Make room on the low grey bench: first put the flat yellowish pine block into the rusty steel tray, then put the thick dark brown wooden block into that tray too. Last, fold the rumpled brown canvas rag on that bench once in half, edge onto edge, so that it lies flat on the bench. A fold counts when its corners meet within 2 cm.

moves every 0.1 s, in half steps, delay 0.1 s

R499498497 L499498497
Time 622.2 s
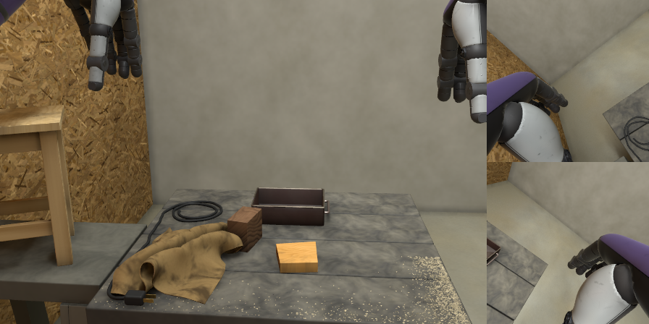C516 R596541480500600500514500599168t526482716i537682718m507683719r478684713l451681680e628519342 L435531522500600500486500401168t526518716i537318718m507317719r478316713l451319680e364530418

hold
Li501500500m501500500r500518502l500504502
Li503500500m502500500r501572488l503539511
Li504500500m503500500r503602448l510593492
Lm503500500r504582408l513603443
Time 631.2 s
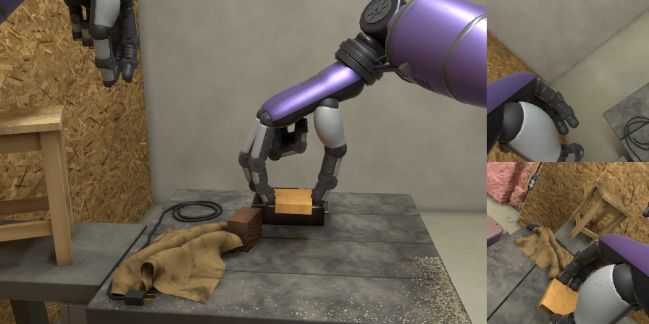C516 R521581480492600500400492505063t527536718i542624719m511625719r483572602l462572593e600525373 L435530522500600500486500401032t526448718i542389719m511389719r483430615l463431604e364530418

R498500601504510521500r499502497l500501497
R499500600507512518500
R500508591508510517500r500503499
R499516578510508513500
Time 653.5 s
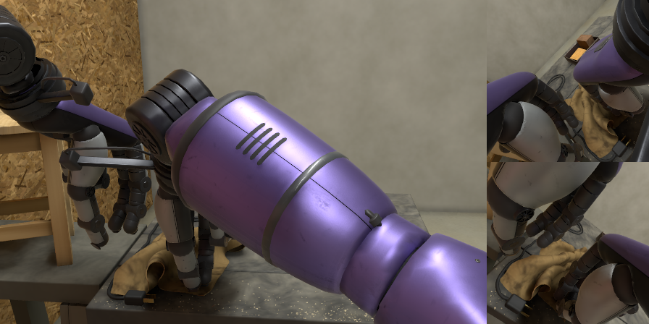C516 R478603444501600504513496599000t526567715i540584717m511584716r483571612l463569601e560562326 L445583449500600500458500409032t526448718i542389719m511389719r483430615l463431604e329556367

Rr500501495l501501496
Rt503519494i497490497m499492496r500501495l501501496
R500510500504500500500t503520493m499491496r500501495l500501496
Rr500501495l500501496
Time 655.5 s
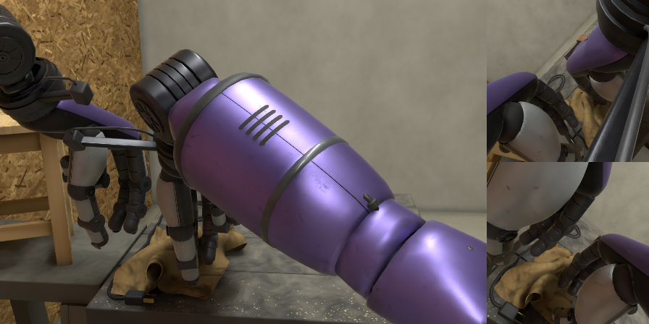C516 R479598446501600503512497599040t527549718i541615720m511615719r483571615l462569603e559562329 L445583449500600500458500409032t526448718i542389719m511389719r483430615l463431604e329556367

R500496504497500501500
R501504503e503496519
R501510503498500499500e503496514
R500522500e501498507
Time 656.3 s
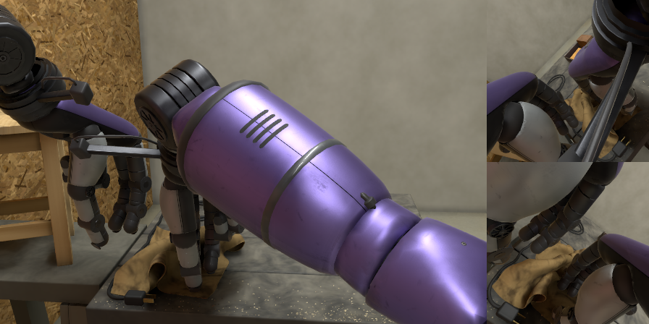C516 R479603448501600500512500599034t527552718i541611719m511612719r483571616l463568604e559562331 L445583449500600500458500409032t526448718i542389719m511389719r483430615l463431604e329556367

R502512501t500504500m500495500
R501512503t500500499m500495500
R501512503m500495500
R502512501t500499500m500495500
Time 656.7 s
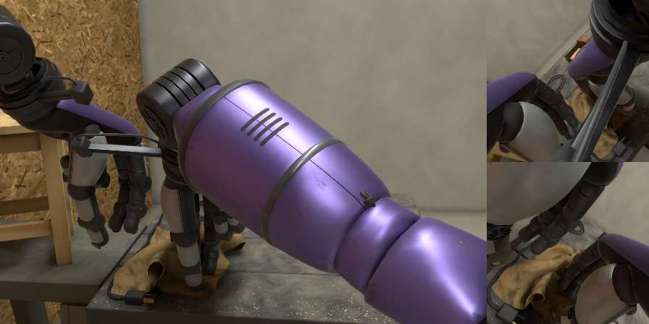C516 R479603449500600499512501599029t526552717i541610719m511605719r483571616l463568604e559561331 L445583449500600500458500409032t526448718i542389719m511389719r483430615l463431604e329556367

R502512501m500495500
R502512501t500500501m500495500
R502512501m500495500
R501512503m500495500
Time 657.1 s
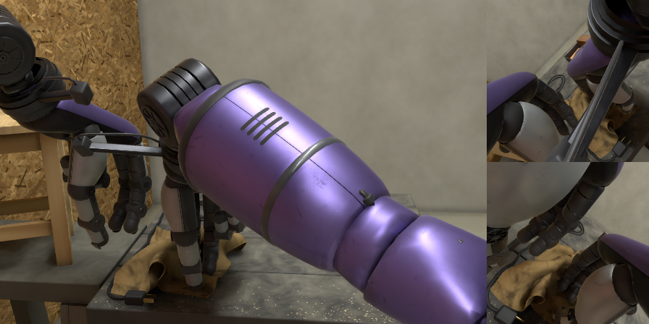C516 R479603450500600499512501599029t526550718i541610719m511599719r483571616l463568604e559561332 L445583449500600500458500409032t526448718i542389719m511389719r483430615l463431604e329556367

R503512503m500495500
Rm500494500
R504512502t501502499m500494499
R502512501m500498499
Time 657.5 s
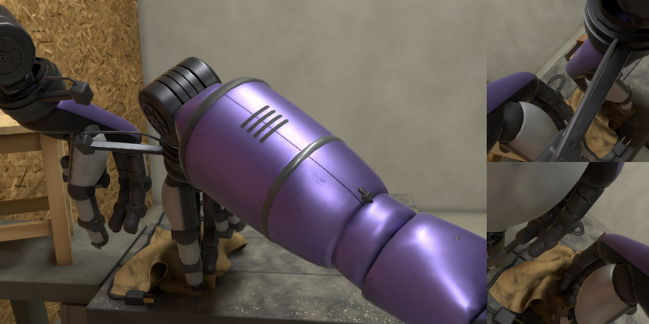C516 R479603450500600499512501599027t526549718i541610719m511593720r483571616l463568604e559561333 L445583449500600500458500409032t526448718i542389719m511389719r483430615l463431604e329556367

Rt501515497i500497499m499496497r500500497l500500498
Rt502525494i499493498m499492495r500500495l501500495
R501512498t503531491i499489497m499489494r500500495l501501495
Rt502520494r500500495l501501496
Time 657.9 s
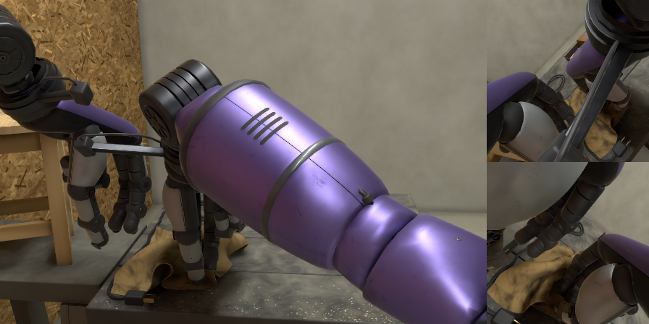C516 R480603451500600499512501599009t526562715i541606718m510588717r483570613l463568602e559561333 L445583449500600500458500409032t526448718i542389719m511389719r483430615l463431604e329556367

Rm499492497r499500495l501501496
R499506497500500500500t501514496i500498500m499491497r499501495l501501496
Rt501515495i499497500m499489496r500501495l501501496
Rt501516495i499496500r500501495l500501496
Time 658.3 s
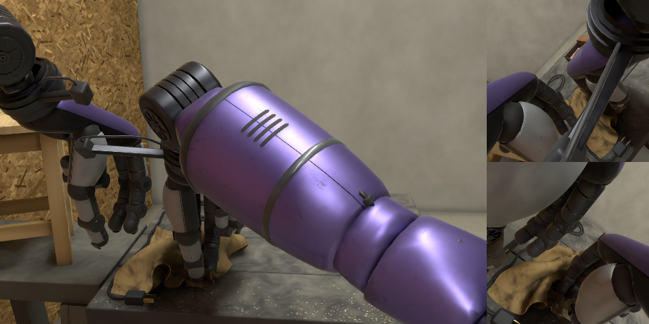C516 R480603451500600500512500599000t528569714i540598716m510587717r483571606l463570595e559561332 L445583449500600500458500409032t526448718i542389719m511389719r483430615l463431604e329556367

Rm499488495r500501495l500501496
Rt500517494i500496499r499501496l500501497
Rt500518494m500487495r499502497l500501497
Ri500496499l500502498
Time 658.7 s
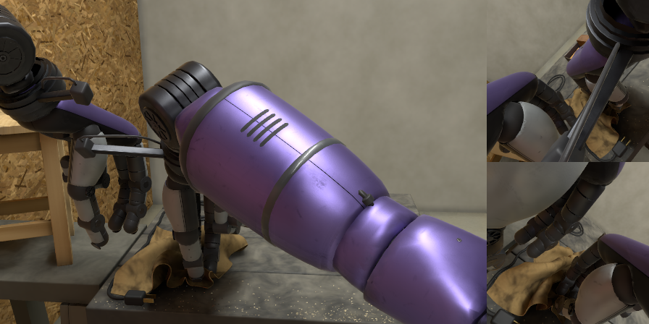C516 R480603451500600500512500599000t529569714i540596716m510587717r483572600l462572590e559561332 L445583449500600500458500409032t526448718i542389719m511389719r483430615l463431604e329556367

Rm499488495r500503498
Rt499519494i499496499
Rr499502499
Rt500519493
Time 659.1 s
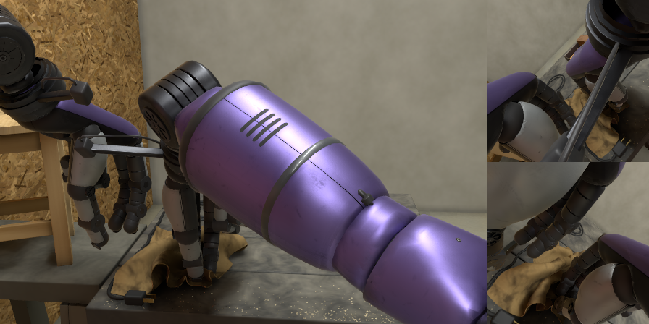C516 R480603451501600500512500599000t529569715i540595717m510586718r483575598l462574589e559561332 L445583449500600500458500409032t526448718i542389719m511389719r483430615l463431604e329556367

Rt500520493i500495498
R502506494
R504498495
R507488494500498500500
R516480494500490500500
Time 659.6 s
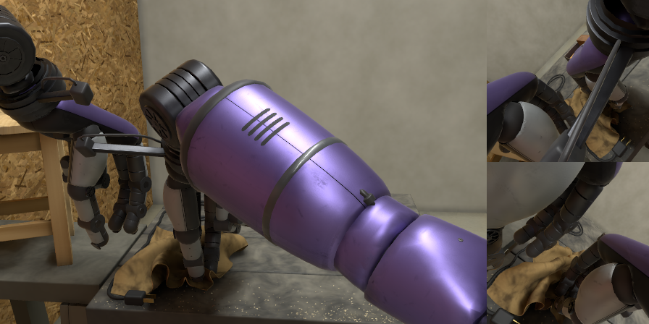C516 R480603451500600500512500599000t530570715i541595717m510587718r482575598l461574589e559561332 L445583449500600500458500409032t526448718i542389719m511389719r483430615l463431604e329556367

R525478493500482500500
R534480493499476502500
R541480491499472502500e580474512
R545478491499472502500e586470513
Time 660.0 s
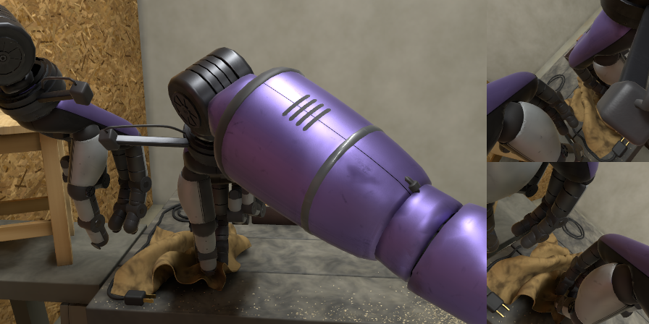C516 R485599449501600500500500600000t530570715i541595717m510587718r482575598l461574589e568559332 L445583449500600500458500409032t526448718i542389719m511389719r483430615l463431604e329556367

R539482491497476501500
R523490492497486501500
hold
hold
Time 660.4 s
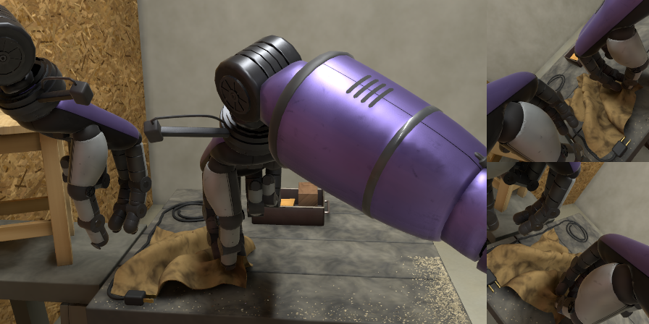C516 R493596448501600499482501598000t530570715i541595717m510587718r482575598l461574589e583554332 L445583449500600500458500409032t526448718i542389719m511389719r483430615l463431604e329556367

hold
hold
R498498499 L515522496500498500500
L530546491500494500500
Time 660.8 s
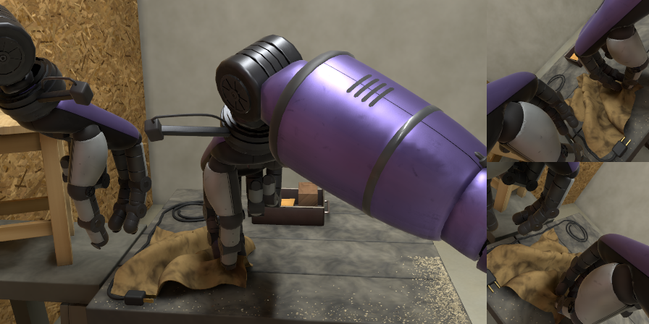C516 R493596448500600499483501599000t530570715i541595717m510587718r482575598l461574589e583554332 L445583449500600500458500409032t526448718i542389719m511389719r483430615l463431604e329556367

L535556489500494500500
L530548491503494499500
L520542493503496499500
L511540494
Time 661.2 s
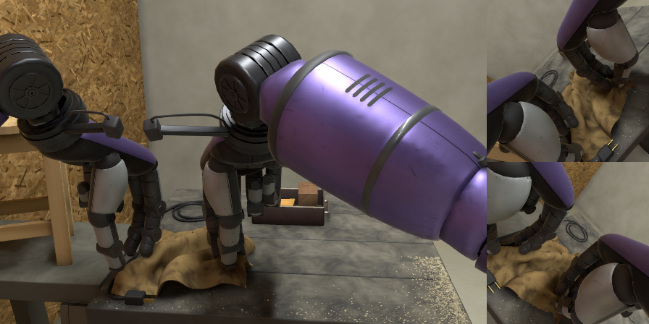C516 R492596448501600499483501599000t530570715i541595717m510587718r482575598l461574589e583554332 L452595447500600500462499407032t526448718i542389719m511389719r483430615l463431604e335559363

L504538495e495500496
L502534496t500494500i500504500m500504500e493498497
L500524500t500493500m500505500e496498498
L502514501t500493500i500504500m500505500e499498502
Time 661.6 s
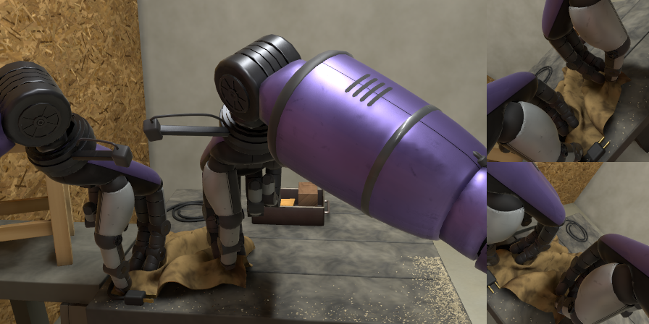C516 R492596448501600499483501599000t530570715i541595717m510587718r482575598l461574589e583554332 L453603447499600500462500407028t526445718i542391719m511392719r483430615l463431604e335560360

L500512500t501499499i500505500m500505500
L500512500m500505500
L499512502i500505500m500505500
Lt501500500i500505500m500505500
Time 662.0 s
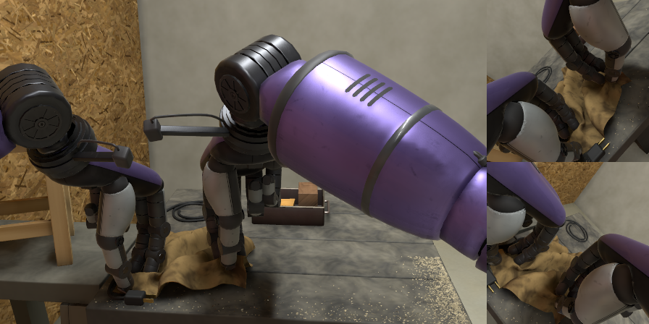C516 R492596448501600499483501599000t530570715i541595717m510587718r482575598l461574589e583554332 L453603447500600500462500407020t525444717i542396719m511398719r483430615l463431604e335559360

L500510500i500505500m500505500
L500510500i500505500m500505500
L500512500i500505500m500505500
L500512500i500505500m500505500
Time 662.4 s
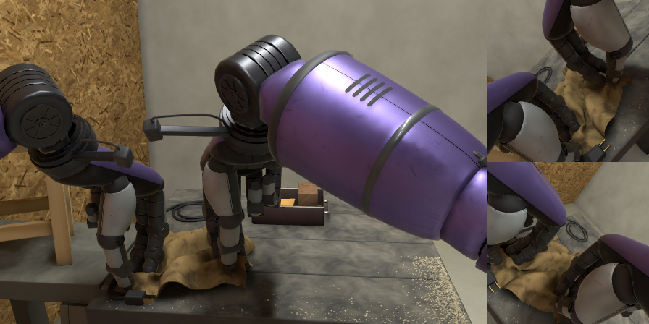C516 R492596448501600499483501599000t530570715i541595717m510587718r482575598l461574589e583554332 L454603448500600500462500407015t526445718i542402720m511405719r483430615l463431604e335559361

L500512500t501499500i500506500m500505500
L499512502i500506500m500505500
Li500506500
Lt501491499i499503499m500502499
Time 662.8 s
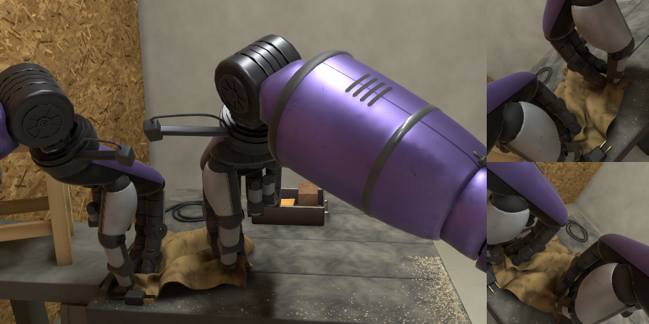C516 R492596448501600499483501599000t530570715i541595717m510587718r482575598l461574589e583554332 L454603449500600500462500407009t526445718i542409720m511411719r483430615l463431604e335559361

Lt502480495i497507496m500506496r500499496l500500496
Lt503470491i497511495m499511494r500500495l501499495
Lt503473491i497512495m499511494r500500495
L499506497i497511496m499511495r500500495l501499496
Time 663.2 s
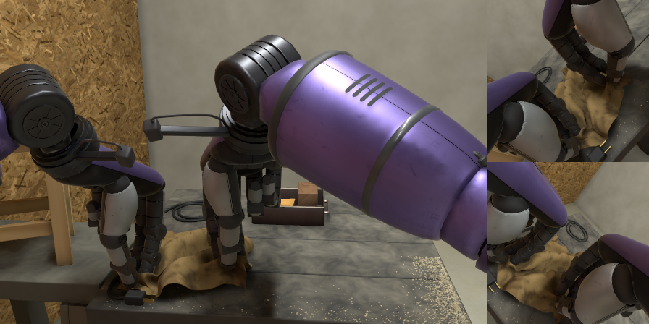C516 R492596448501600499483501599000t530570715i541595717m510587718r482575598l461574589e583554332 L454603449500600500463500407000t526437716i541414718m511414717r483430611l463431600e335559361

L501494498r500499495l501499496
L500476500i497511496r500499495l501499496
L500458504500502500500t503474492m498511495r500499495l500499496
L501450507500504500500i497512496r500499495l500499496
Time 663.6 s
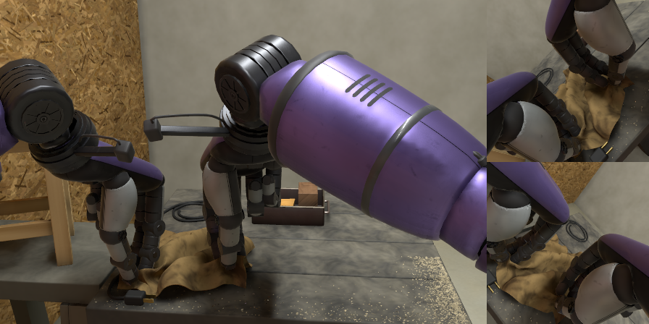C516 R492596448501600499483501599000t530570715i541595717m510587718r482575598l461574589e583554332 L454601449500600500463500407000t526436716i541414718m511414718r483429606l463429595e335559361

L502466505r499499495l500499496
Lt503474491m500511494r499498496l500499497
L501498498t503473491i496512495l500498498
Lr500497498
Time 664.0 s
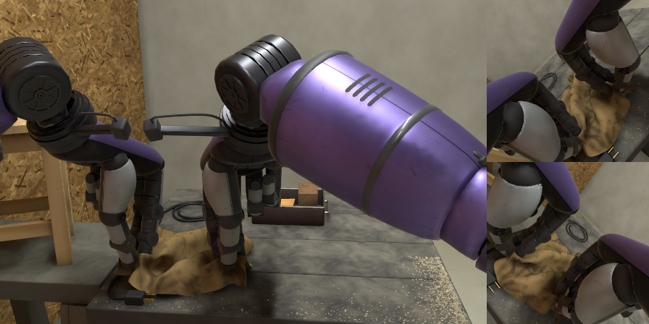C516 R492596448501600499483501599000t530570715i541595717m510587718r482575598l461574589e583554332 L454594450500600500461500408000t526436717i541414719m510415718r483428600l462428590e336559364

hold
R503492499 L503492499r499498499
R521464502 L512466503
R541432507500502500500 L523434508e540492550
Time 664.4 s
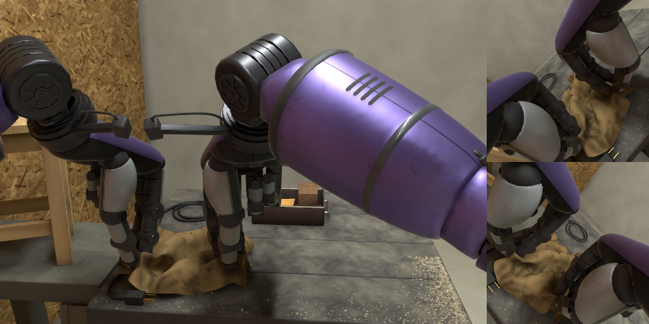C516 R493595448501600499483501599000t530570715i541595717m510587719r482575598l461574589e583554332 L454594450500600500461500408000t526436717i541414719m511414718r483425598l462426589e337559365

R551416507 L528418510
R551416507498502499500 L528418510
R550418506498502499500 L530420511e554480571
R549416508498502499500 L530418511499500502500e534462597
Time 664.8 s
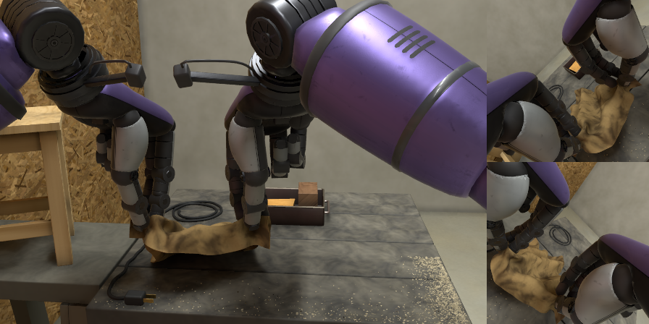C516 R504577450500600501485499599000t530570715i541595717m510587719r482575598l461574589e590550335 L460577452501600501461501408000t526435717i541414719m511414718r482425598l461426589e345557373

R552418505496504498500 L531418509e520446615
R552418501 L531418504e516436620
R554420491497504497500 L534420497e520432615
R557422483497504497500 L537422490e523426610
